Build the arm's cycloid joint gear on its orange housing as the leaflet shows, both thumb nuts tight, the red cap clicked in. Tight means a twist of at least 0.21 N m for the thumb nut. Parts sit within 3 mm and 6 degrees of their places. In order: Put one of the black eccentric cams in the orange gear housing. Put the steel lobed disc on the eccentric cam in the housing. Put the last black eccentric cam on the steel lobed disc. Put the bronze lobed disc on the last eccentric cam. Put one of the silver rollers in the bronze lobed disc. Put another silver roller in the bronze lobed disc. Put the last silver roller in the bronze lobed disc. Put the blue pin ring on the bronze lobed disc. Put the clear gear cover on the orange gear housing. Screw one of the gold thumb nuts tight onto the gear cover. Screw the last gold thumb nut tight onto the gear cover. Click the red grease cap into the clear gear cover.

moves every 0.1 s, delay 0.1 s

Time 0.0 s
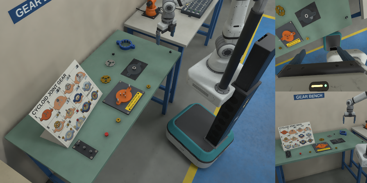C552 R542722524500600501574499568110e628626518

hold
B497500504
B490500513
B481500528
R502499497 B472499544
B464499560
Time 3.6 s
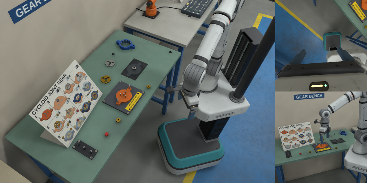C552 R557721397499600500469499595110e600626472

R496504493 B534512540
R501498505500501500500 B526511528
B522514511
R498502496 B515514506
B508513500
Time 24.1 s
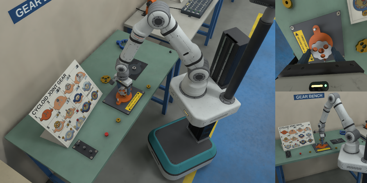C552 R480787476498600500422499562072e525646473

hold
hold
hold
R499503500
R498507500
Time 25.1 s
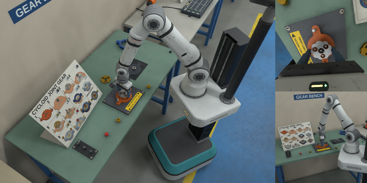C552 R480793476498600500422499562072e520650473

R501503500
R500503500
R500504500
R500504500
R501504501
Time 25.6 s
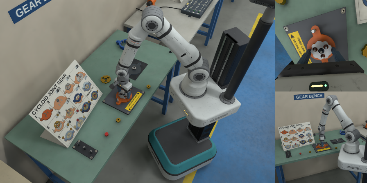C552 R480796476499600500422499562072e518651473

hold
hold
hold
R500502500500500500514
R500502500500500500510
hold
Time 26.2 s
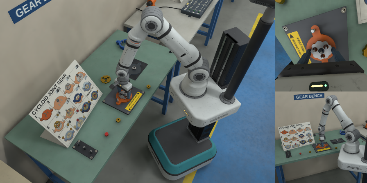C552 R480796476499600500422499563076e518652473

hold
hold
hold
R501490500
R500471500
R506459508
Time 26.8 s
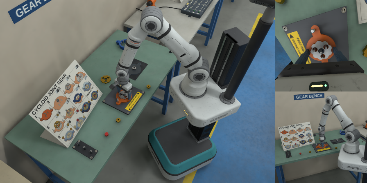C552 R480794476499600500422499563082e521648473

R517460522500501500500
R528471536500503500500
R534484544500505500500
R538493548500505499460
R538497550500505499460
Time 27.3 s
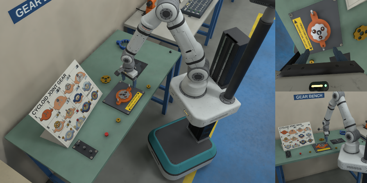C552 R492778491498600500425499566082e539638482

R539498550500506500460
R539499550501506500460
R539501550501506499500
R539502549501506499500
R540501549501507499500
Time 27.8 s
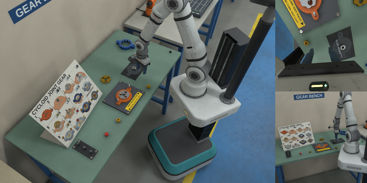C552 R512778517498600500432499574042e549636495

R540500549501507500500
R540499549501507500500
R539499550501506499500
R539499550501506499500
R539500550500506499500
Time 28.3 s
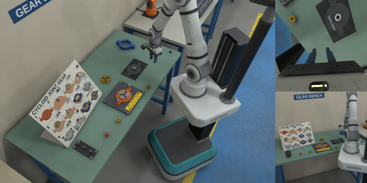C552 R533777543498600500442499581034e560637507

R539501551500506499500
R539501552501506499500
R540503551501506500500
R540506549501506500500
R538513547500506499500
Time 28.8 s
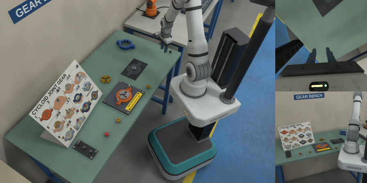C552 R551778566498600500450499587034e568641518

R535521545500505499500
R527526536501504499500
R516527522
R507521510501501499500
R502511504
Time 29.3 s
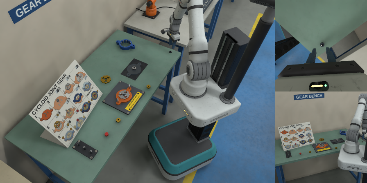C552 R566788586499600500457499590034e574652535

hold
hold
hold
R498515501500497500500
R498528502500494500500
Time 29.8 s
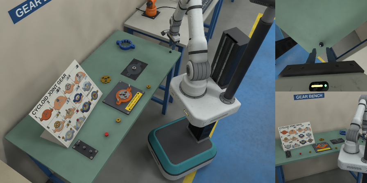C552 R567791587499600501457499591034e574654537

R499528501
R499517501
R500508499
R500503500
R500501500
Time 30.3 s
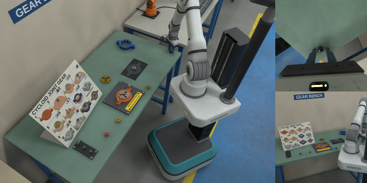C552 R566801587499600501453499588034e573660543

hold
R500500500500500500466
hold
hold
hold
hold
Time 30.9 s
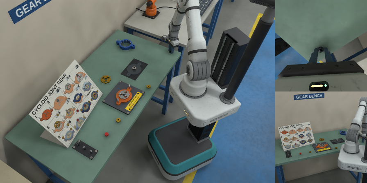C552 R566801587499600501453499588019e573661543

hold
R500495500
R500485500
R500476500
R500471500
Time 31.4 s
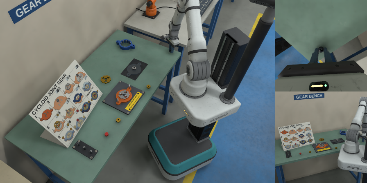C552 R566799587499600501453499588019e573659542

R500476500
R500488500
hold
hold
R491486489500504500500
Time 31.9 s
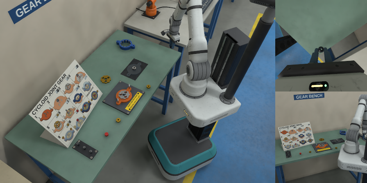C552 R566790588499600501453499588019e574653537

R482473477500509500500
R471471462500513500500
R464480452500516501500
R459489448500518501500
R457495446499520500500
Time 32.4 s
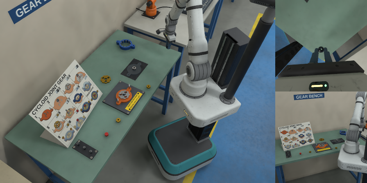C552 R553779571499600502472498596019e567642520

R457498446499521500500
R458499447499521501500
R458500447499522501500
R457501447499522501500
R456501447499523500500
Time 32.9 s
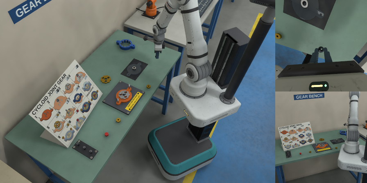C552 R531778542500600502510498599019e556637505

R457501446499523500500
R458501445500523501500
R458501445500522501500
R458501444499522501500
R457502445499522501500
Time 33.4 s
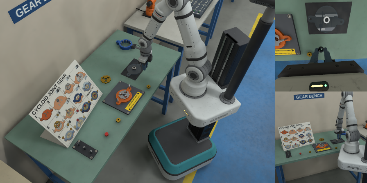C552 R511779517501600502546498589019e547637493

R456502446499521501500
R456502447499520501500
R458505447499519501500
R460509449499518500500
R466515455499515500500
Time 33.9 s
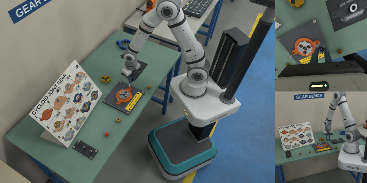C552 R489780489501600502575498566019e535640479

R474519465499512501500
R486519480499507501500
R495515493
R499508499
hold
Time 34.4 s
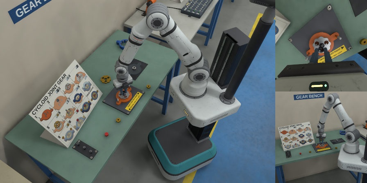C552 R479789474501600501585499552019e523647472

hold
R500502501500501500500
R500503501
R500503500
R500503500
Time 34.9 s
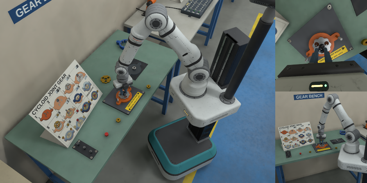C552 R479790474501600501586499551019e522648472

R500503500
R500504500
R500504500
R499505501
R499504501
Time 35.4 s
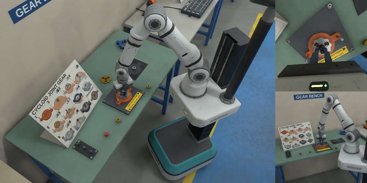C552 R479791474501600501586499551019e521649472

R499504501
R499505500
R499505500
hold
hold
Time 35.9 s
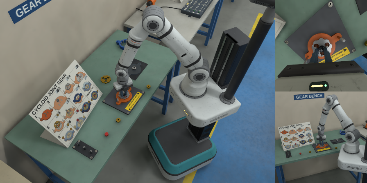C552 R479794474501600501586499551019e519650472

R499501500500500500515
R499501500500500500508
hold
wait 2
R500501500
R501497500
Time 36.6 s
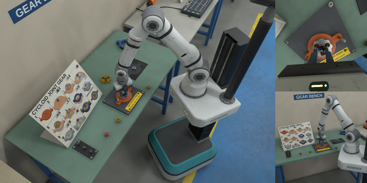C552 R478794474501600501586499551027e519651472

R501484500
R498470503
R489464514
R478467528500498500500
R465478542500497500500
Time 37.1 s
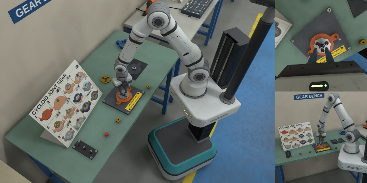C552 R475782478500600501586499551027e527644475

R458489550500496500540
R456497554501496500540
R456503554501496500540
R458513552500496500540
R463524546500496500540
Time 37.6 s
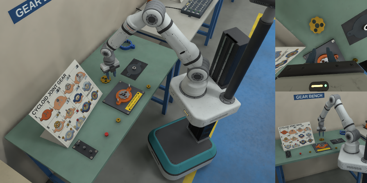C552 R454778504501600501582499557044e516656488

R475530531501497501537
R488529514501498501500
R496518503
hold
hold
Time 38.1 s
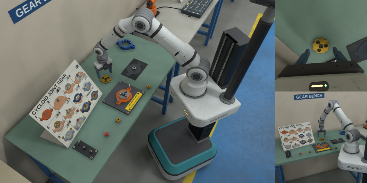C552 R445790515501600501579499561085e509666494

hold
R500500500
R500503500
R500515499
R500527498500499500500
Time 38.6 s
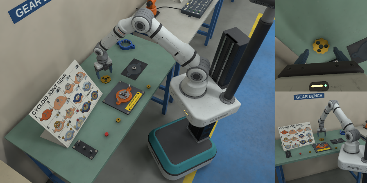C552 R444791515500600501579499561086e508667494

R500527498
R500517499
R500508500
hold
R500501500
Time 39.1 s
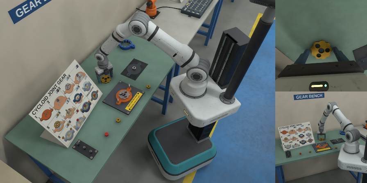C552 R444801514500600501579499561086e504673495

R501500500500500500460
R501499500500500500460
R500499500500500500460
R500500500500500500460
R500500500500500500490
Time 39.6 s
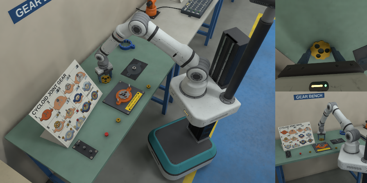C552 R445801515500600501579499561072e504673495

R500500500500500500490
R500498500500500500490
R500490500
R500480499
R500471499
R500470499
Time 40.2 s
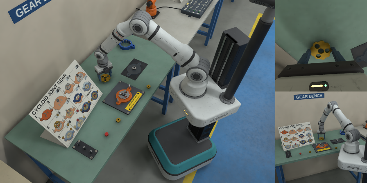C552 R444796514500600501579499561072e506670495

R500480499
hold
hold
hold
R507485493500497500500
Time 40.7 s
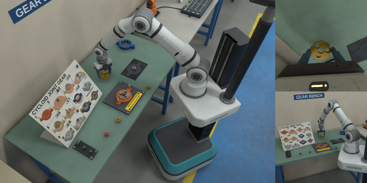C552 R444790514501600501579499561072e509666493

R515472483500494500500
R526471469500490500500
R536482458500488500500
R540492452500486500500
R542497451500486500500
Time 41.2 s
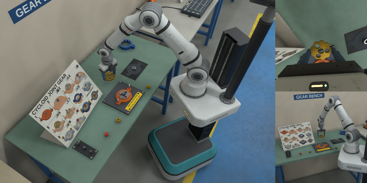C552 R457780500500600502569499573072e518654486

R542501452500486499500
R540505455499487499500
R532513463499489499500
R523520474500492500500
R512520487500495500500
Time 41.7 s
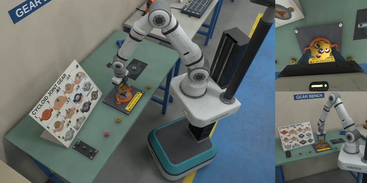C552 R477785476500600502549499587072e525645473

R505514496
R501506500
R500501500
hold
hold
R500503500
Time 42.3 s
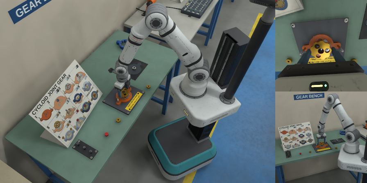C552 R478789475500600502548499588072e523647472

R500505500
R500505500
R500504500
R500503500
R500503500
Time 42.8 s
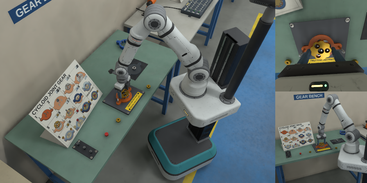C552 R478791475500600502548499588072e521649473

R500503500
R500505500
R500504500
R500504500
hold
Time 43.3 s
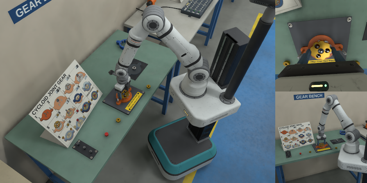C552 R478793475500600502548499588072e519650473

hold
R500502501500500500514
R500502501500500500510
hold
hold
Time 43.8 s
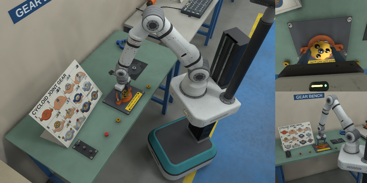C552 R478794475500600502548499588080e519651473

hold
hold
R501496500
R500478500
R498459498
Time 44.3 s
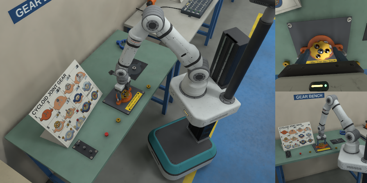C552 R478791475500600502548499588082e522648473

R492454489
R484461477500499500500
R473477461500497499500
R466490450500495499460
R463499445500494500460
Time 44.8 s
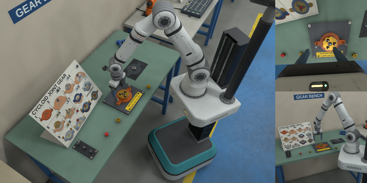C552 R468774460500600502544498590079e528643464

R461501444499494500460
R461501444499493500460
R461501445499493500463
R462500446500493501500
R463499446500493501500
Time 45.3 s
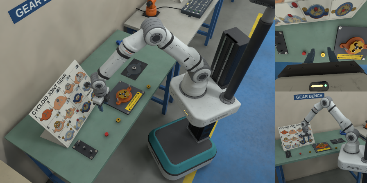C552 R450775434500600502534498594039e519652453

R462499446499493500500
R460500446499493500500
R460500447499493501500
R461502447500494501500
R463511450500494501500
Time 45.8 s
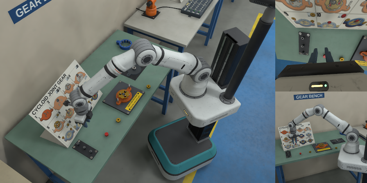C552 R430774405500600502522498597024e508669438

R466523456499495500500
R477530471499496500500
R489529486
R497517496499499501500
hold
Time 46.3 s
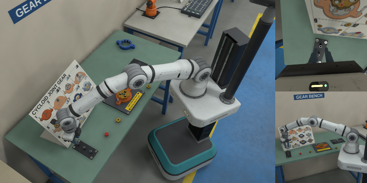C552 R418786389500600501515499599024e498697427

hold
R500500501
R500503500
R500513500
R500523499
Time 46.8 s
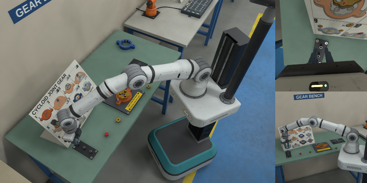C552 R418787389499600501515499599024e498697427

R501522499
R501514499
R501505500
R501502500
hold
